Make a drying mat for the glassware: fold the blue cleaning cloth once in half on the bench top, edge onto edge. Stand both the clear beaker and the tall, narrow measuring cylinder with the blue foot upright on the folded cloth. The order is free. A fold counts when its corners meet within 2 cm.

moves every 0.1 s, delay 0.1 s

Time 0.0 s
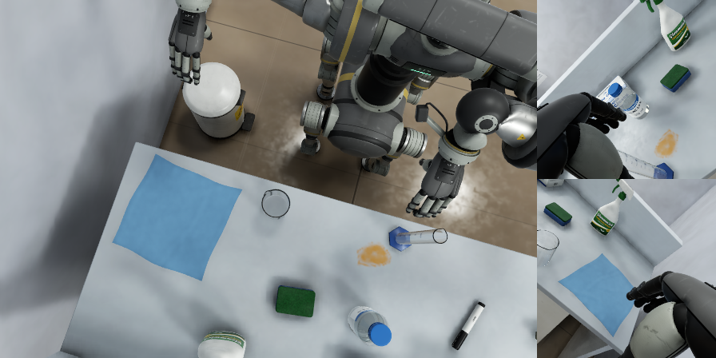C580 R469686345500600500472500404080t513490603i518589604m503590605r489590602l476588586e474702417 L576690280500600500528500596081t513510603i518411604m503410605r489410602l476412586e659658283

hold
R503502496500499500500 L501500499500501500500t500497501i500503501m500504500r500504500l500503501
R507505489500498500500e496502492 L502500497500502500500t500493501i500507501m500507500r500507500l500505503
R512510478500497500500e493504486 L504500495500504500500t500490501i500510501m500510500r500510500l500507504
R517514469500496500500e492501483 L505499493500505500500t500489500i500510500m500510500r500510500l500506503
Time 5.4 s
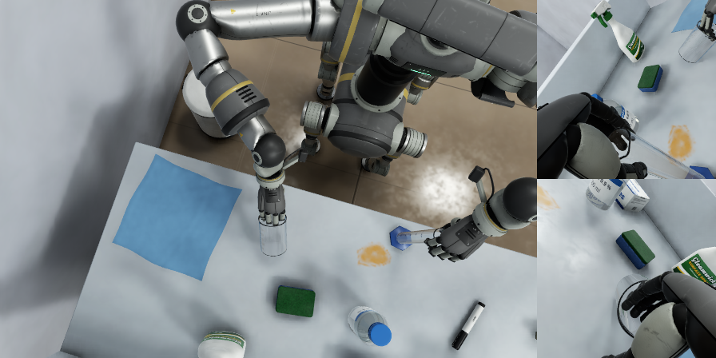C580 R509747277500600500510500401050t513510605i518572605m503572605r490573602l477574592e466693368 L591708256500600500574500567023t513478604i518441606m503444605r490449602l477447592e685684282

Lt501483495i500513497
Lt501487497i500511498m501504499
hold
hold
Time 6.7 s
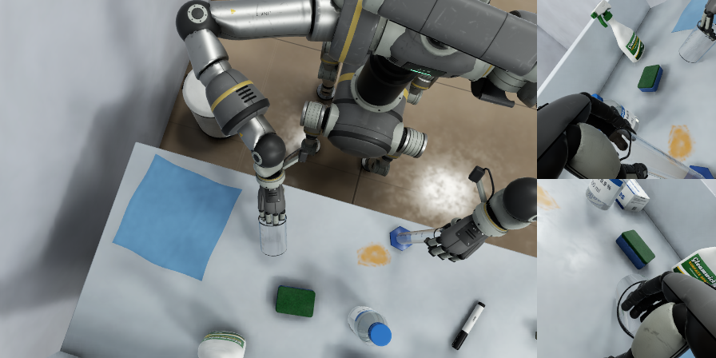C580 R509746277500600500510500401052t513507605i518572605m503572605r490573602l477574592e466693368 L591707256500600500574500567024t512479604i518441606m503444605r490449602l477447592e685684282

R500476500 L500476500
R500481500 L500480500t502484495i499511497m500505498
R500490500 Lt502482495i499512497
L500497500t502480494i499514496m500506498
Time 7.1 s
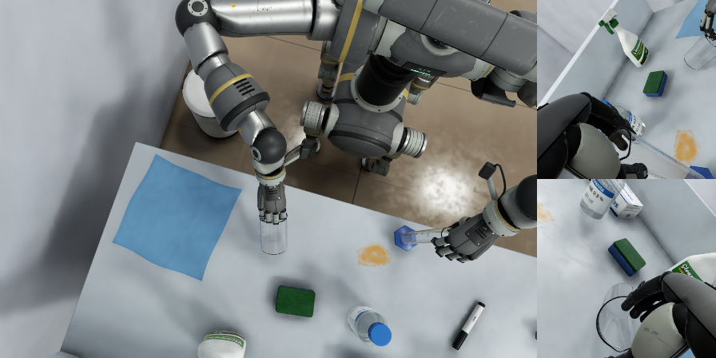C580 R509737277500600500510500401052t513507605i518572605m503572605r490573602l477574592e466690369 L591698256500600500574500567024t512479604i518441606m503444605r490449602l477447592e683681282

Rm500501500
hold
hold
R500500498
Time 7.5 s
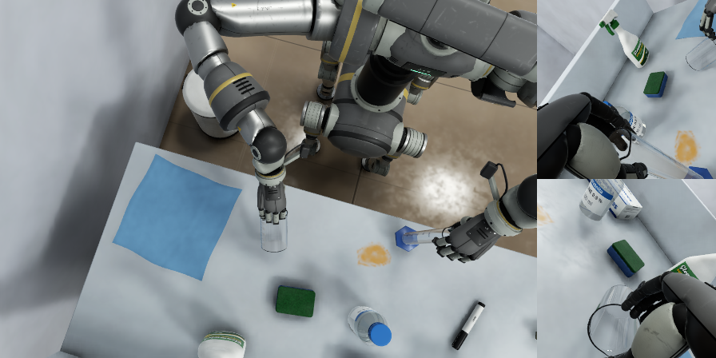C580 R509737277500600500510500401052t513507605i518572605m503572605r490573602l477574592e466690369 L591698256500600500574500567023t512478604i518441606m503444605r490449602l477447592e683681282

R500499496
R500498494
R500497493
R500496491
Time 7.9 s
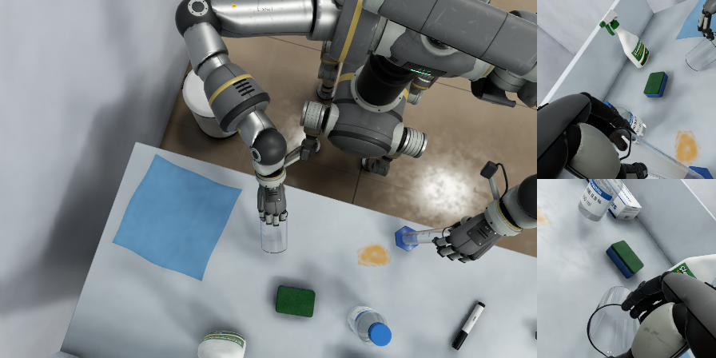C580 R509736276500600500510500401052t513507605i518572605m503572605r490573602l477574592e466689367 L591698256500600500574500567023t512478604i518441606m503444605r490449602l477447592e683680282

R500496489
R500496488
R501497489
R500498489
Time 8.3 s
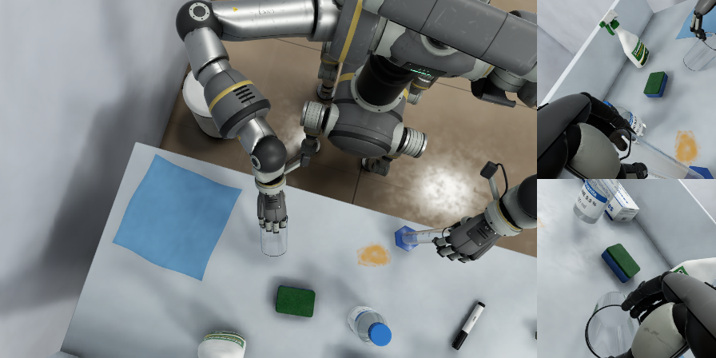C580 R509735272500600500510500401053t513507605i518572605m503572605r490573602l477574592e467687364 L591698256500600500574500567023t512478604i518441606m503444605r490449602l477447592e683681282

R500498489
R500499489
R500499490
R500500491
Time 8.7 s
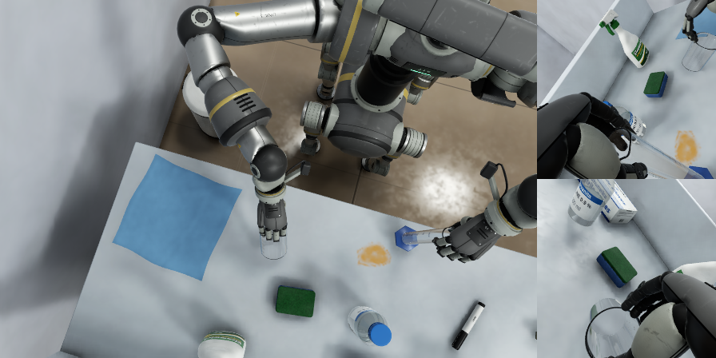C580 R509734267500600500510500401053t513507605i518572605m503572605r490573602l477574592e468686359 L591698256500600500574500567023t512478604i518441606m503444605r490449602l477447592e683681282

R500500491
R500500491e502502492
R500500491
R500500492
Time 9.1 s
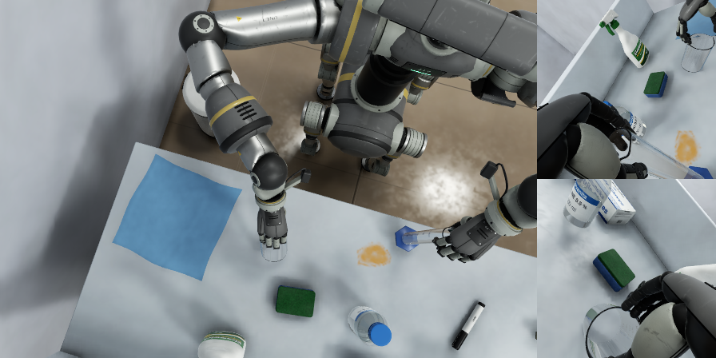C580 R509734263500600500510500401053t513507605i518572605m503572605r490573602l477574592e469685356 L591698256500600500574500567023t512478604i518441606m503444605r490449602l477447592e683680282

R500499494
R500500497
hold
hold
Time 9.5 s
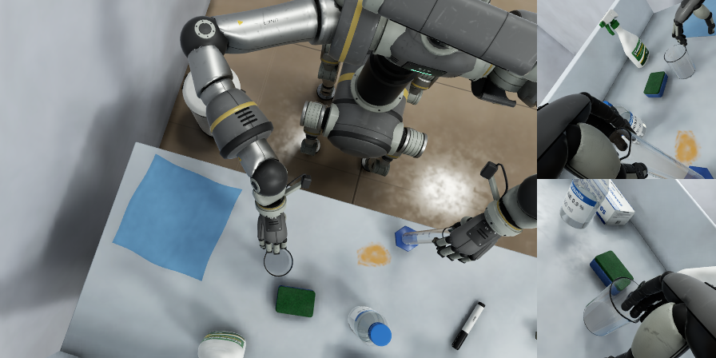C580 R509734260500600500510500401053t513507605i518572605m503572605r490573602l477574592e470685354 L591698256500600500574500567023t512478604i518441606m503444605r490449602l477447592e683680282

hold
hold
R500497493t500497500i500503500m500503500r500503500l500501500 L502495490
R500495485t500494500i500506500m500506500r500506500l500504499 L505491479500499500500
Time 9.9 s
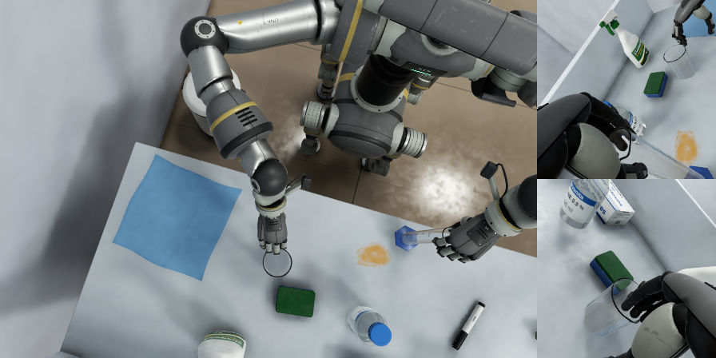C580 R509734260500600500510500401053t513507605i518572605m503572605r490573602l477574592e470685354 L591698256500600500574500567023t512478604i518441606m503444605r490449602l477447592e683680282

R501494476500502500500t500491500i500509500m500509500r500509500l500507497 L508493465500497500500
R502495472500505500500t500490500i500508500m500510500r500509500l500509496 L510498457500496500500e496501497
R502496471500508500500t500489499i500510499m500511500r500510500l500509496 L509504458500496500500e496502497
R501498473500510500500i500508499m500508500l499508496 L507509467499497500500
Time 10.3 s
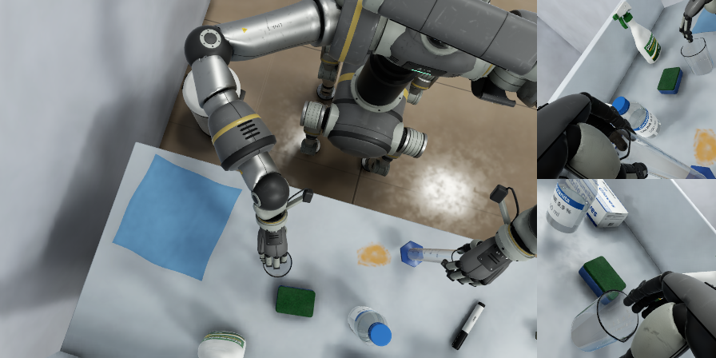C580 R509732252500600500507500400072t512497605i518581606m503582605r490582602l477580590e474683346 L594695243500600501572500570023t512478604i518441606m503444605r490449602l477447592e681681281

R501499479499508500500t500496499r500505500 L504517481499498500500
R501500485499506500500 L502522492
R500500492 L501520498
L500515500
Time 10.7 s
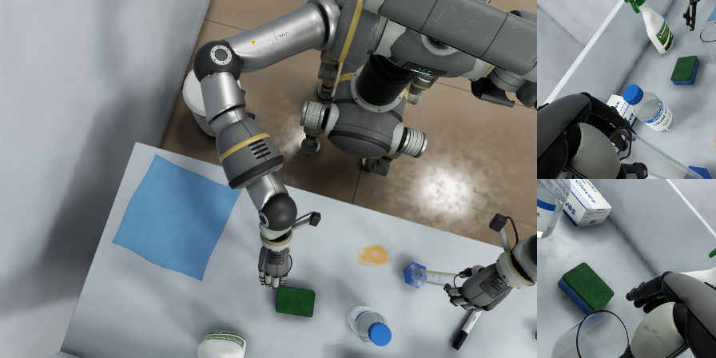C580 R510731242500600500495500400080t512490603i518588605m503589606r489590602l476588586e478681338 L596702234500600500569500572023t512478604i518441606m503444605r490449602l477447592e681684280

R500500501500500500500 L500511501
L500508500
L500505500
hold
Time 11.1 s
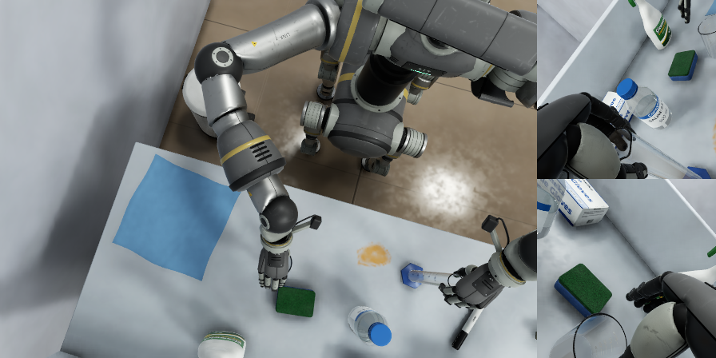C580 R510731242500600500494500400080t512490603i518588605m503589606r489590602l476588586e479681337 L597707233500600500569500572023t512478604i518441606m503444605r490449602l477447592e682687280

hold
L500500500
R500501500 Lt501485496i499511497m501505498
R500508500 Lt500495499i499504499m500502499
R500515500 Lt500501500i500499500m500499500
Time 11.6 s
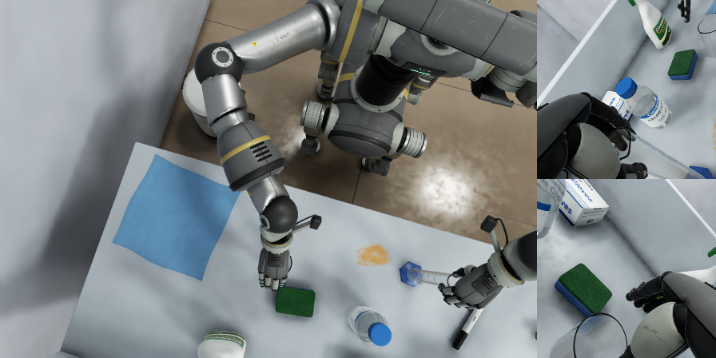C580 R510731242500600500494500400080t512490603i518588605m503589606r489590602l476588586e479681337 L597708233500600500569500572024t512478604i518441606m503444605r490449602l477447592e683687280

R500519500 Lr500499500l500499500
R500520499e499511497 Li500499500m500499500r500498500l500498500
R500521500 Lt500501500i500499500m500499500r500498500l500498500
R500520500 L500499500t500503500i500497500m500497500r500496500l500496500
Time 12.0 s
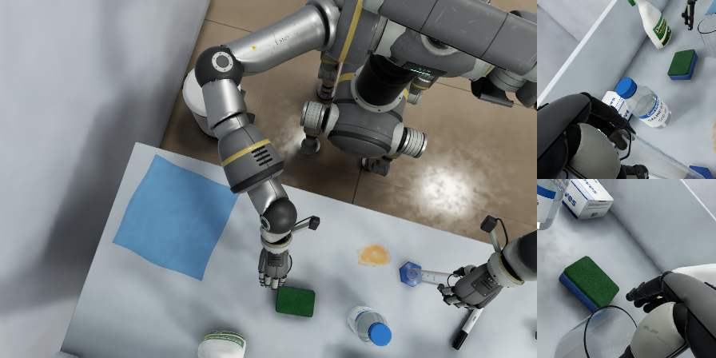C580 R510739242500600500494500400080t512490603i518588605m503589606r489590602l476588586e478684336 L597708234500600500569500572027t512480604i518439606m503442605r490448602l477446592e682687280

R500518500 L500491500t500507500i500494500m500493500r500492500l500492500
R500514500 L500481500t500508500i500492500m500491500r500486500l500489500
R500508500 L500473500t500509500i500491500m500490500l500485500
L500470501i500495500r500489500e494484501
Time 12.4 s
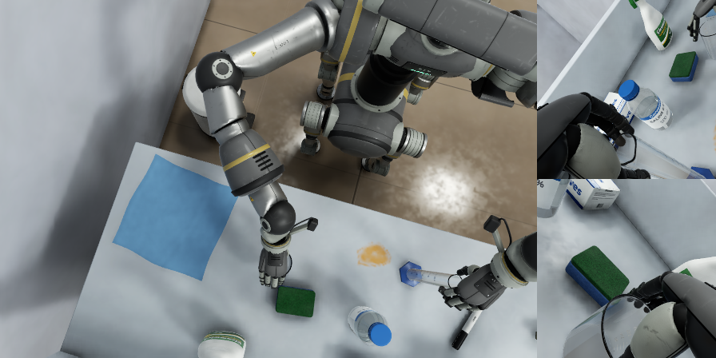C580 R510746241500600500494500400080t512490603i518588605m503589606r489590602l476588586e478687336 L597704233500600500569500572040t512486604i518433606m503436605r490439602l477438592e682685280

L497471507r500494500l500494499
Ri500501500 L493474514
L488483525
Ri500501500 L484492532
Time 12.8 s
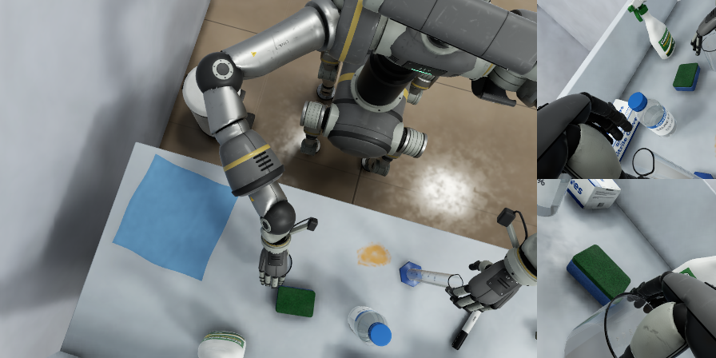C580 R510747242500600500494500400080t512489603i518589604m503589606r489590602l476588586e478687336 L595692236500600500569500572051t512492604i518428606m503429605r490429602l477427592e679679280

L486497529
Rt501500500 L490498521
L495499510
hold
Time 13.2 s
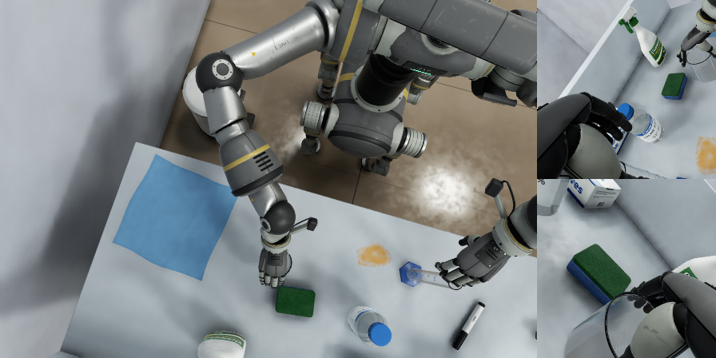C580 R510747242500600500494500400080t513489603i518589604m503589606r489590602l476588586e478687335 L590690248500600500569500572051t512492604i518428606m503429605r490429602l477427592e677677280

L500500500
hold
Rt499506501m500498500r500498500l500499501
Rt499510501m500495500r500495500l500496502
Rt500512501m500492500r500492500l500494503
Rt500500501m500490500r500490500l500493503
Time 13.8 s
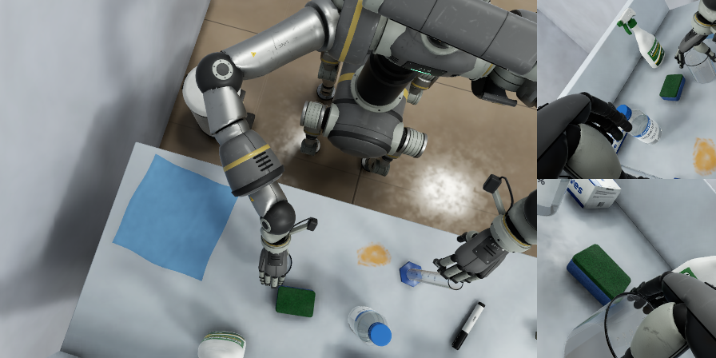C580 R510747242500600500494500400080t513494604i518589604m503587605r490587603l477586587e478687336 L589690249500600500569500572051t512492604i518428606m503429605r490429602l477427592e677676280

Rm500490500r500490500l500495503
Rt500506501i500499501m500501500r500500499l500500501
Rt501519501i500496502m500503500r500503500
Rt501526500i500491503m500499500
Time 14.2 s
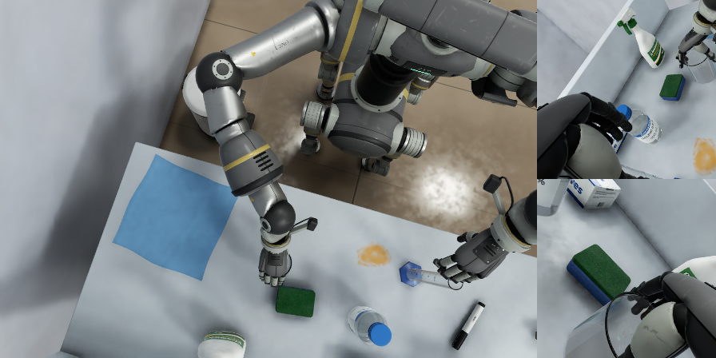C580 R510747242500600500494500400077t513494605i518589604m503579606r490577602l476580590e478687336 L589690249500600500569500572051t512492604i518428606m503429605r490429602l477427592e677676280

Rt501522499i499487504m500496500
Ri499485504m500494500
hold
hold
Ri499488503m500496500
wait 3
R500497500
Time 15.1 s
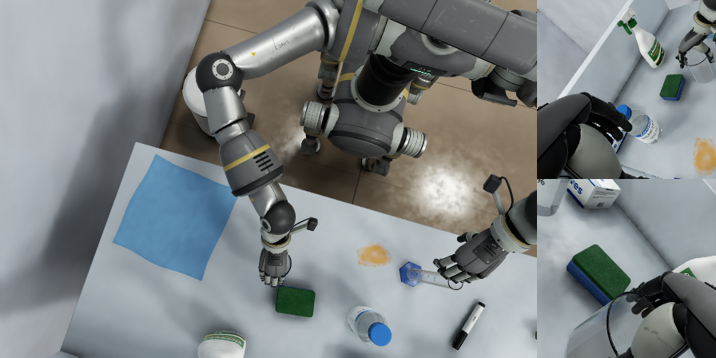C580 R510747241500600500494500400068t513503605i518587605m503579606r489581602l477580590e478687336 L589690249500600500569500572051t512492604i518428606m503429605r490429602l477427592e677676280

R500493500
R500491500
R500491500
R500494500
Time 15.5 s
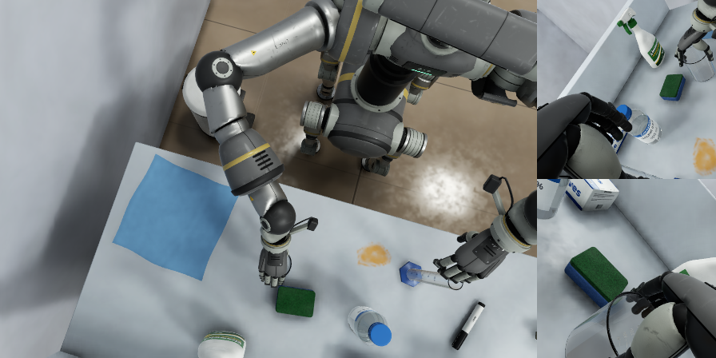C580 R510744242500600500494500400068t513503605i518587605m503579606r489581602l477580590e478686336 L589690249500600500569500572051t512492604i518428606m503429605r490429602l477427592e677676280

hold
hold
R511500501500498500500
R523499503500496500500
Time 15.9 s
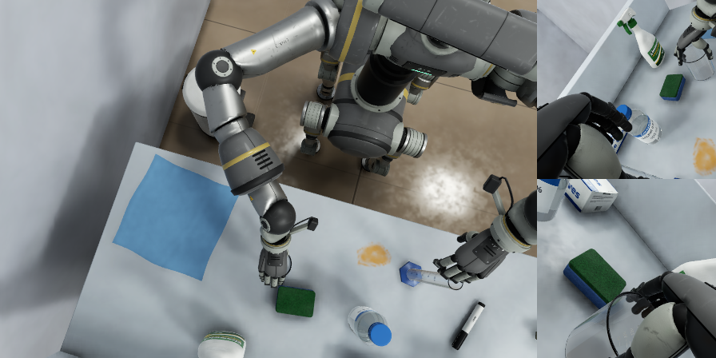C580 R510743242500600500494500400068t513503605i518587605m503579606r489581602l477580590e478686336 L589690249500600500569500572051t512492604i518428606m503429605r490429602l477427592e677676280

R534499505500494500500e505499492
R541500506500493500500e507499490
R544500506500492500500e509498487
R545499506500492500500e511496486
